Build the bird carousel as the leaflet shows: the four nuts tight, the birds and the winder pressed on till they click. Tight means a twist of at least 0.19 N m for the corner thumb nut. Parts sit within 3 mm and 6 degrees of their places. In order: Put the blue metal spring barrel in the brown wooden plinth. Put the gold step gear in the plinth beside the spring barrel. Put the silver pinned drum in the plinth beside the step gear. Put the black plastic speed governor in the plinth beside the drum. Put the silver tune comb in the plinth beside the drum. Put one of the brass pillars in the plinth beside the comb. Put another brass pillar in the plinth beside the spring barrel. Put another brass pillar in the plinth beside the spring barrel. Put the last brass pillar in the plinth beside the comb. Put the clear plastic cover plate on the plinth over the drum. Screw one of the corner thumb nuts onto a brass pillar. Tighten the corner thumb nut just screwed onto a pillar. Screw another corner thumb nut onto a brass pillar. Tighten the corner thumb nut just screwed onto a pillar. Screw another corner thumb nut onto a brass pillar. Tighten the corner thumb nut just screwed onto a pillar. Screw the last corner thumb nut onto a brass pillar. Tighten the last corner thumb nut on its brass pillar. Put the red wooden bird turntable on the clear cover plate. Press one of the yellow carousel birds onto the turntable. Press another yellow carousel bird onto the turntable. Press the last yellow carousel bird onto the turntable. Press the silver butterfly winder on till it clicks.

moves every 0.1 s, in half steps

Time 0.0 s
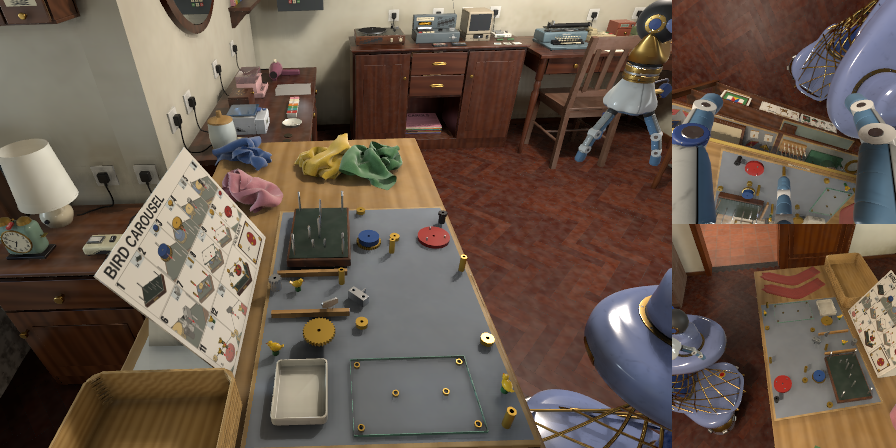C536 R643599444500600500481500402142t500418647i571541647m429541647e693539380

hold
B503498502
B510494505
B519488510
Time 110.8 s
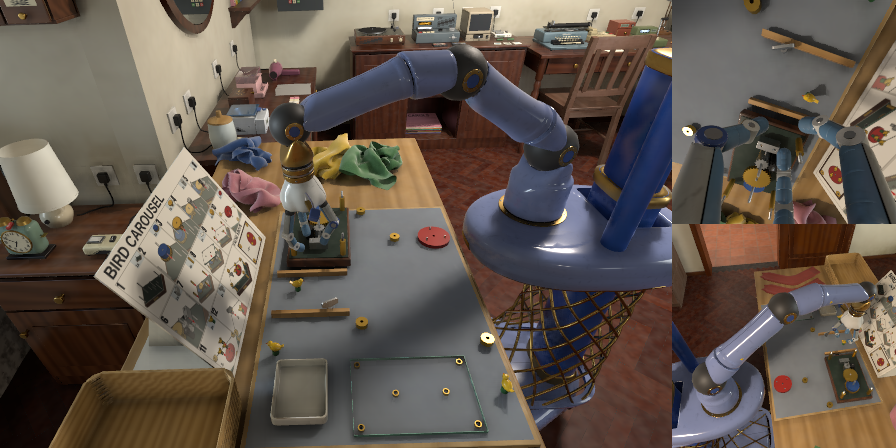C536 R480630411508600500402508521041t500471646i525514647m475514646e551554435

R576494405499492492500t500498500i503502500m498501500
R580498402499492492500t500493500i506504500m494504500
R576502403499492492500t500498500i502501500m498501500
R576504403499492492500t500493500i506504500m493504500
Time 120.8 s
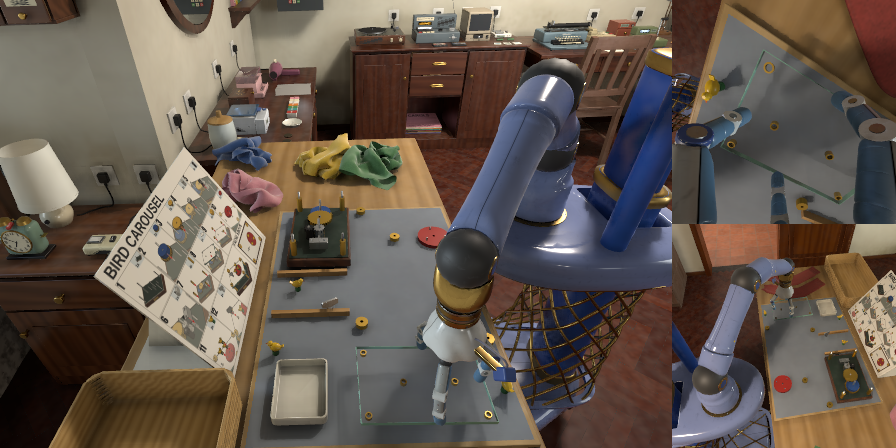C536 R536647341504600500400504500113t500450648i565527648m432528648e577552401

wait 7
R500496502
R497482507500494500500
R492468513500488502500
R488462528500480502500
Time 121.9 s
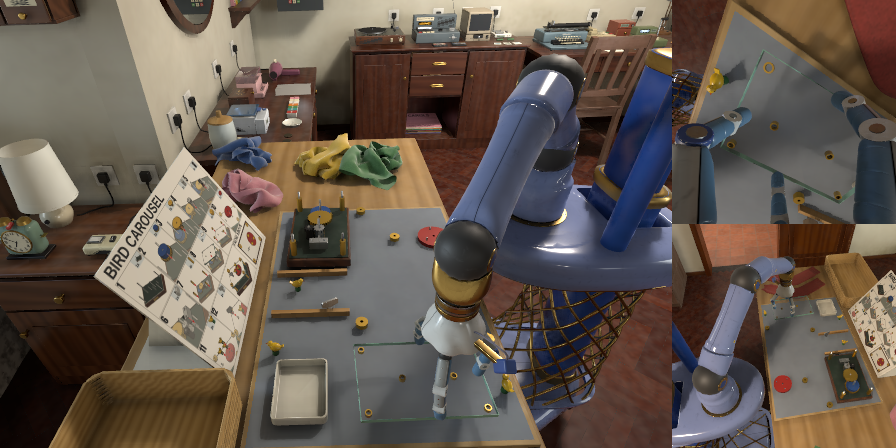C536 R535644342504600500400504495113t500450648i565527648m432528648e578550403

R483464543500470500500
R477464556498466500500
R471466570498466502500
R465470583500466502500
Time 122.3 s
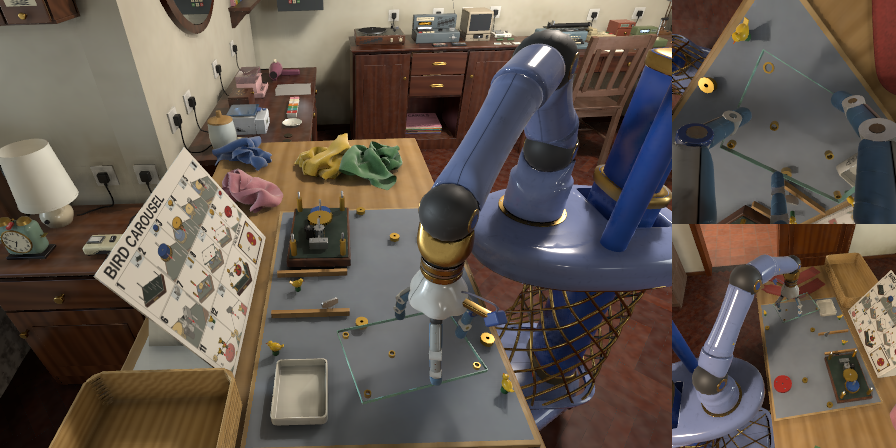C536 R530636354503600500404503471113t500450648i565527648m432528648e577543412

R460474590502466500500
R457476596502466500500
R454478603500466500500
R456482602500468500500
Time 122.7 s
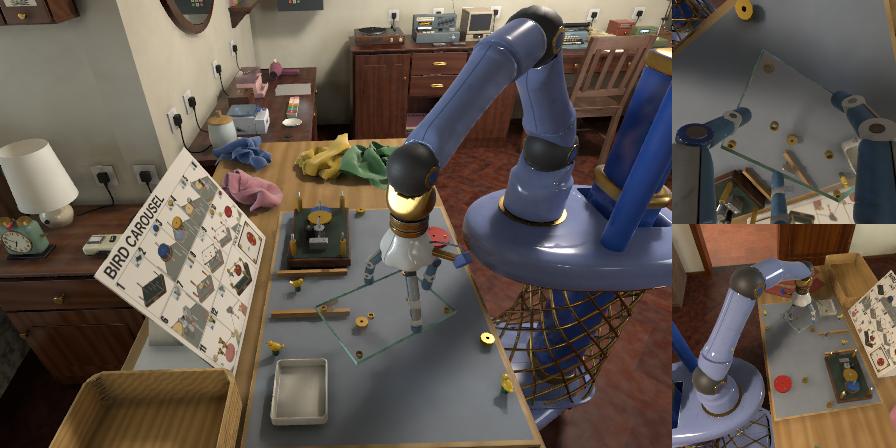C536 R521631375503600500415503447113t500450648i565527648m432528648e575537425

R454486603502470502500
R456488602502470502500
R456486604500470500500
R456488604500470500500
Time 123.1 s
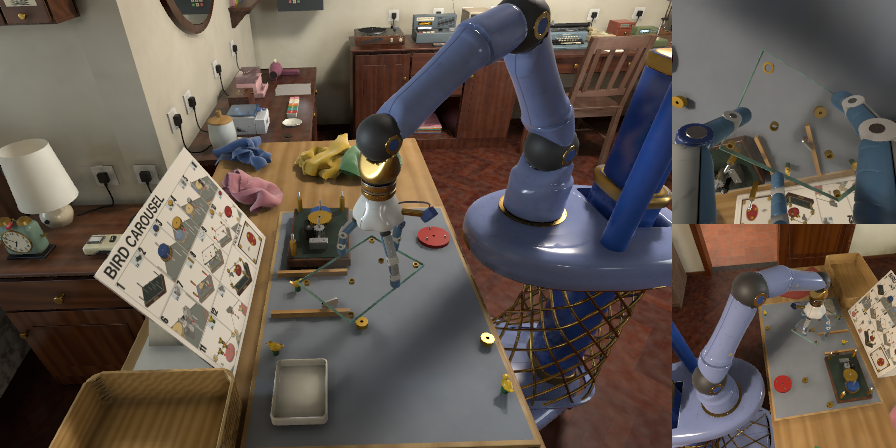C536 R511629398502600501430502429113t500450648i565527648m432528648e573533436

R456490604500472502500
R456492606502470502500
R454494607502470500500
R450496605500470500500
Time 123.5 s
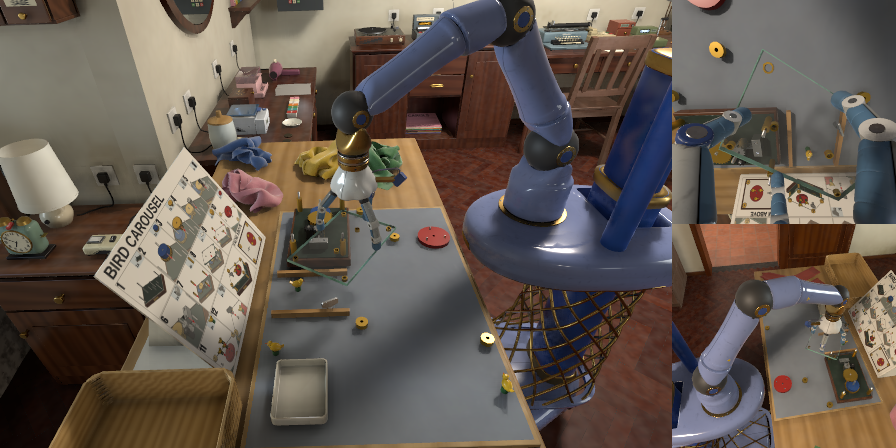C536 R501627421502600502448503415113t500450648i565527648m432528648e571533445

R450498605500468502500
R454500605502466502500
R457504598502464502500
R461504583500466500500
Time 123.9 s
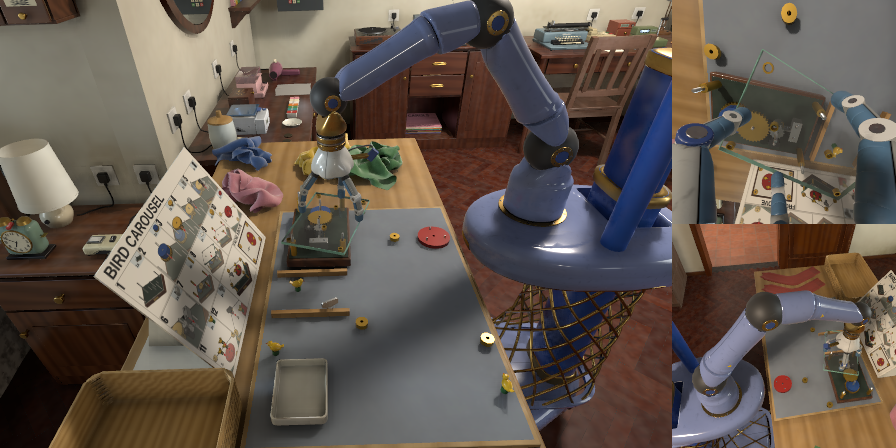C536 R491628443501600503471503404113t500450648i565527648m432528648e565536454

R463504575500466500500
R472506563500468502500
R476508554500470502500
R484514537500482502500
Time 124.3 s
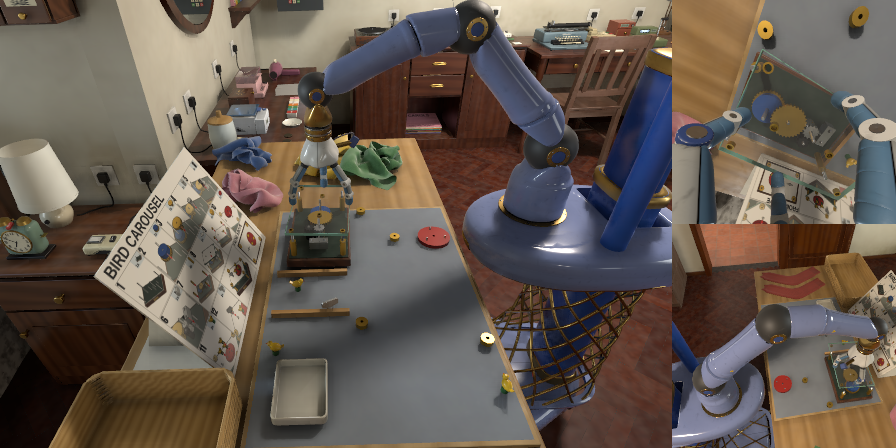C536 R484629458501600503496503400113t500450648i565527648m432528648e560540461

R491518522500494502500
R497512509
hold
hold
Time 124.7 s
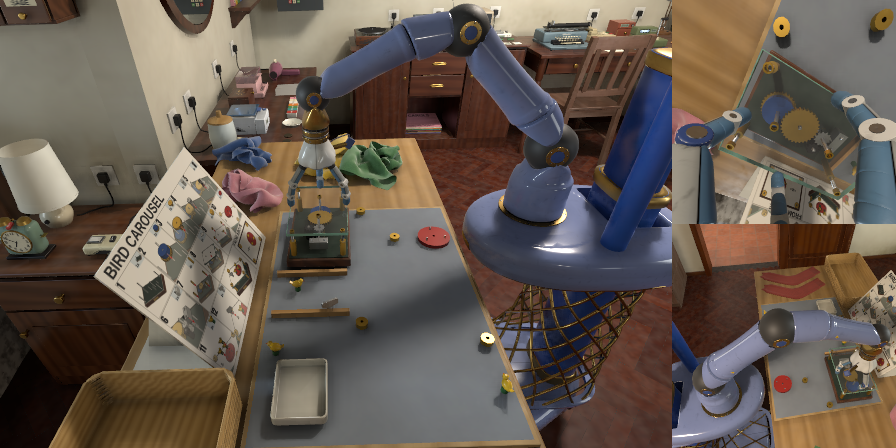C536 R483632460500600503498503400113t500450648i565527648m432528648e559541463

R500498500500500500500
Re501500492
hold
hold
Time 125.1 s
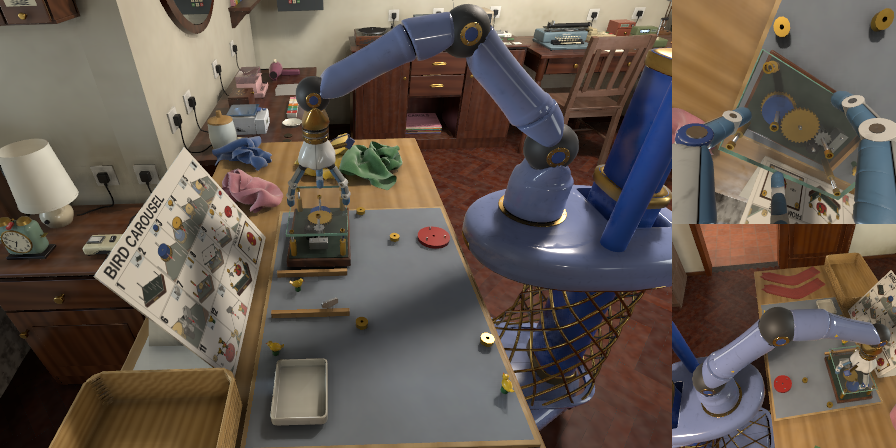C536 R483632461500600503498503400113t500450648i565527648m432528648e559541461

hold
hold
hold
R502496500
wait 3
R500496500
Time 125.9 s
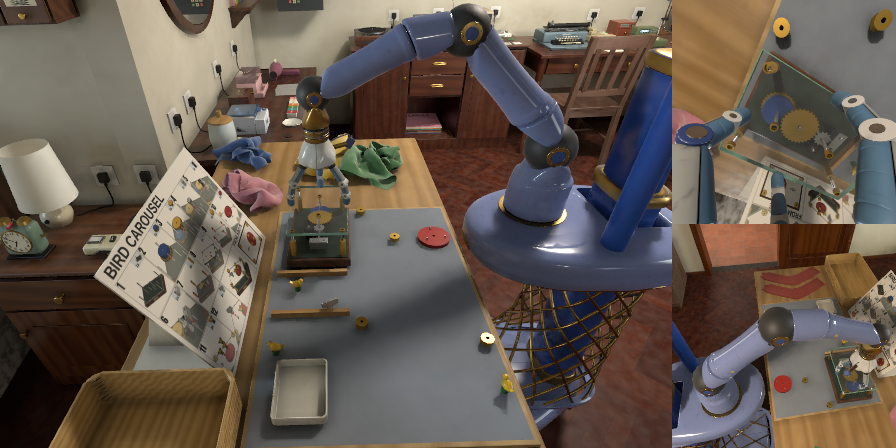C536 R483632460500600503498503400113t500450648i565527648m432528648e559541461

R502496500
R502502500
R502508500
R500512500
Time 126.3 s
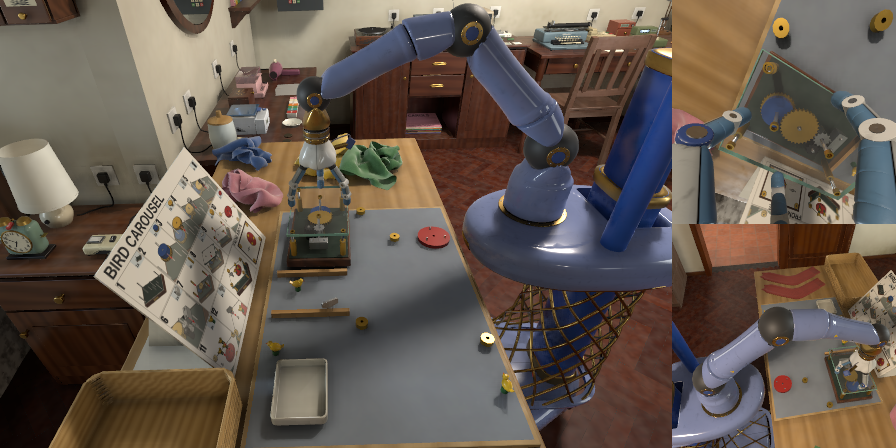C536 R483633460500600503498503400113t500450648i565527648m432528648e559541461

R500510500
R500506500
hold
hold
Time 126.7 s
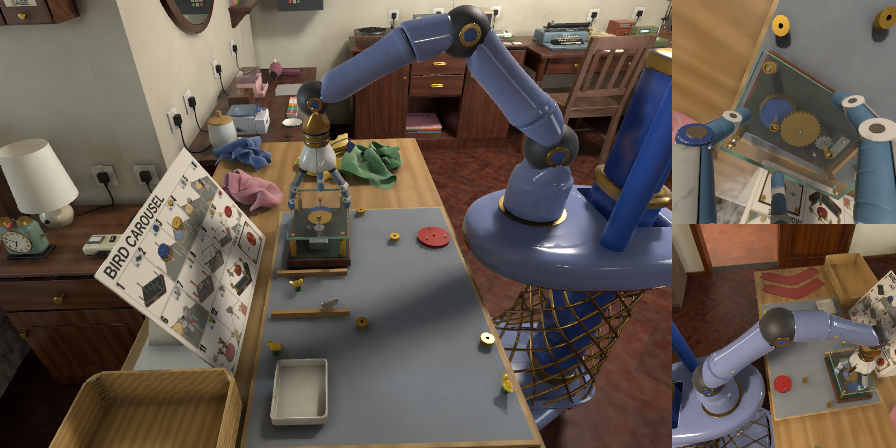C536 R483634460500600503498503400113t500450648i565527648m432528648e559542461

hold
R500504498
R500512498500502500500
R500516500
R500514502
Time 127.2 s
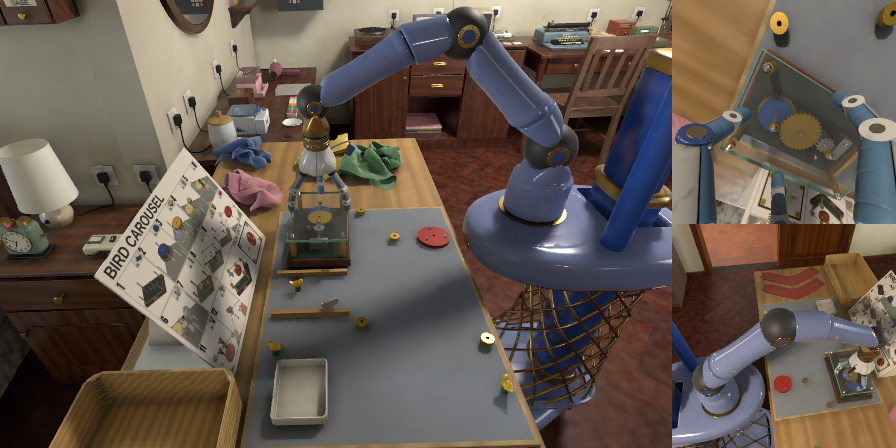C536 R483636460500600503497503400113t500450648i566527648m432528648e558542461

hold
R500508500
hold
hold
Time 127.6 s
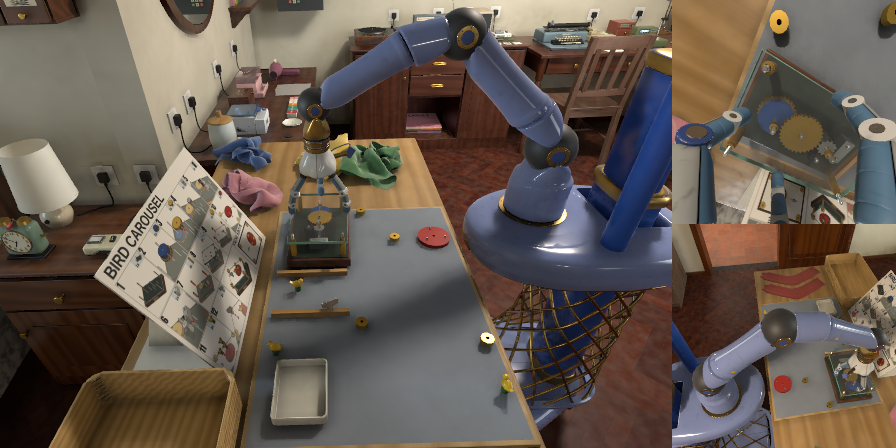C536 R483638460500600503497503400113t500450648i565527648m432528648e558543461

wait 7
Rt500497501i476491502m524491503
Rt500486501i488498503m513497503
Rt500476500i502507501m500505501
Rt500474498i507511499m495509499
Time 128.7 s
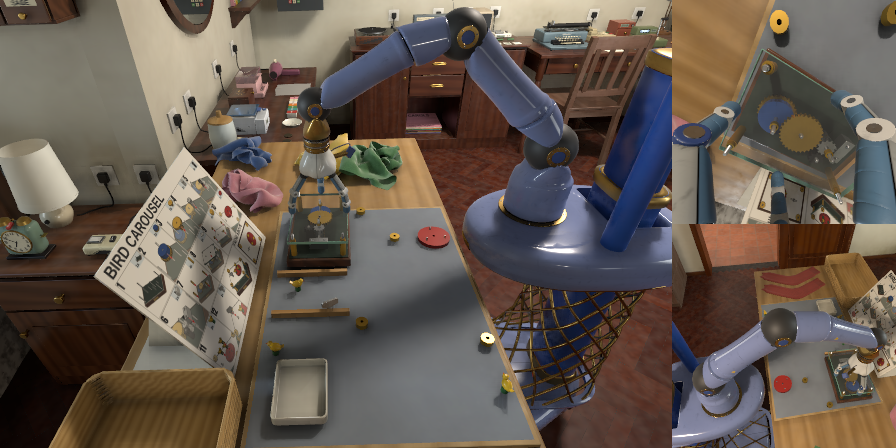C536 R483638460500600503497503400126t500432649i566528649m433529648e558543461

Ri508512498m494510498
Rt500491498i507511497m495510497
Ri501509498m500509498
Ri498504500m502504500
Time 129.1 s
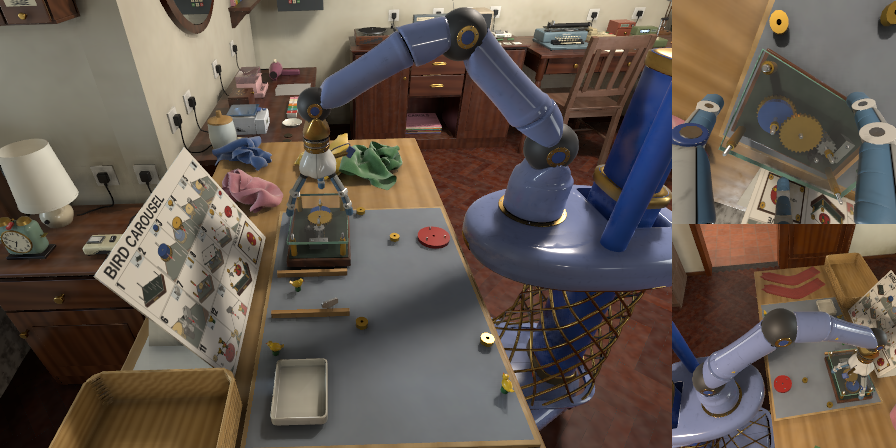C536 R483638460500600503497503400142t500419647i572542646m428542646e558543461

R500490500t500501500i497500501m502500501
R502474500t500501500m502498501
R510468498500498500500t500505499i496497500m505497500
R519474495498496500500t500504500i496497500
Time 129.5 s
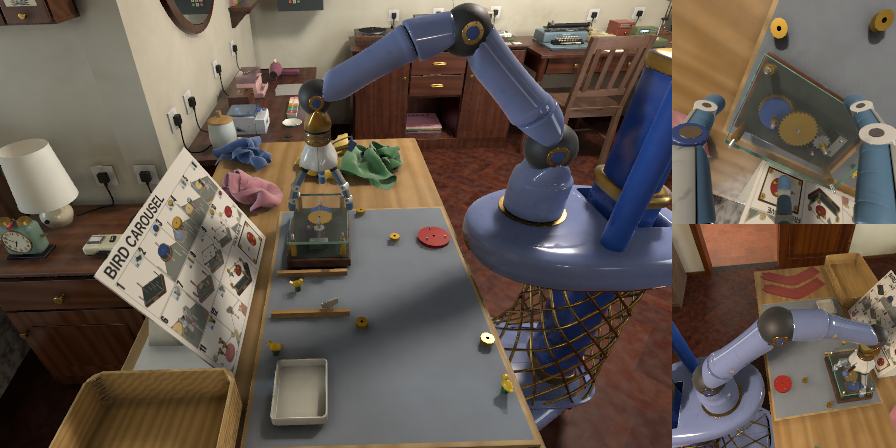C536 R484633460500600503499503400140t500422647i568540647m433539647e560541461

R533482491498496500500t500509500i493495500m507496500
R546486486500496500500t500510500i490494500m509494500
R556490481500496498500t500509500i490494500m510494500
R563494478498496498500t500507500i491495500m510494500
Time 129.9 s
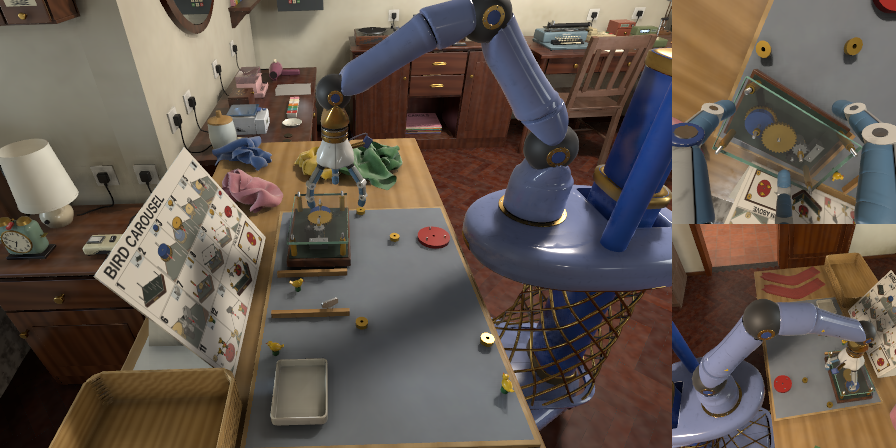C536 R495630456500600502502502400117t500433647i557533647m443533647e568534461

R570498481498494498500t500505500i491495500m510494500
R576500482t500505500i491495500m510494500
R578506481500496498500t500506500i491495500m510494500
R578512479500494498500t500507500i491495500m510494500
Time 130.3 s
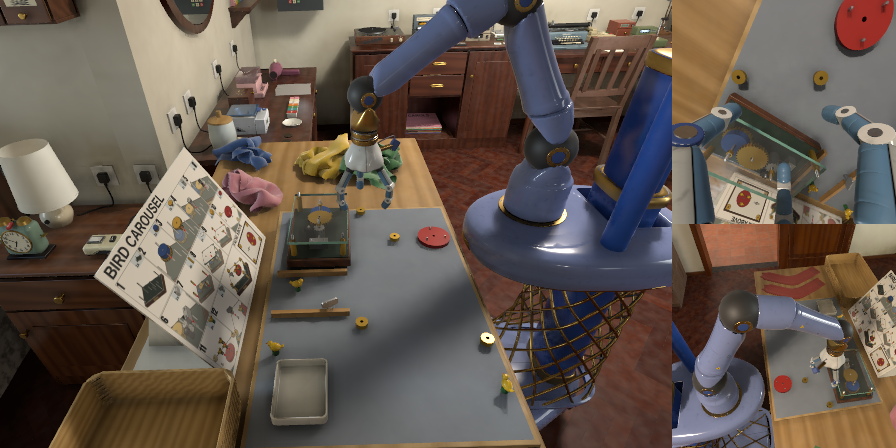C536 R512631452499600502505502400095t500440647i547527647m455526647e580527459

R571518478498494498500t500508500i490494500m510494500
R568522479498496498500t500509500i490494500m510494500
R558528483498496498500t500509500i490494500m510494500
R546534485500494498500t500508500i489494500m511494500
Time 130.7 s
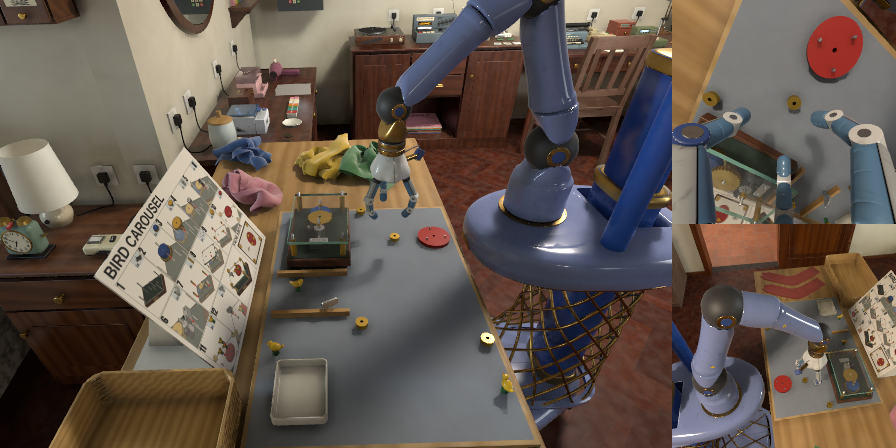C536 R525637448499600500509500400070t500451647i536520647m466519647e588523458

R533538489500496498500t500510500i489494500m510494500
R519540495t500512500i495497500m505497500
R508530499t500512500i495497500m504498500
R502512500t500512500
